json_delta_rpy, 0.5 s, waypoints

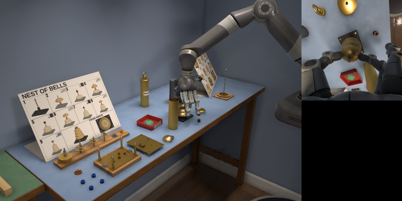R 577 315 74, 7 -1 -100, -95 30 -7, 43, tips 0 -39 160, 30 103 172, 0 28 159, -30 103 172. Camera -372 1380 701, 69 -61 -39, -66 -75 0

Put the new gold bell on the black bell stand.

{"arm": {"position": {"x": 0.7, "y": 0.0, "z": -9.5}, "rotation": {"roll": 0.0, "pitch": -0.1, "yaw": 0.0}, "grip": 0.32, "thumb": {"thumb_x": 0.0, "thumb_y": -3.3, "thumb_z": 4.7}, "middle": {"middle_x": 0.0, "middle_y": 3.1, "middle_z": 0.4}, "ring": {"ring_x": 0.0, "ring_y": 0.1, "ring_z": -0.1}}}
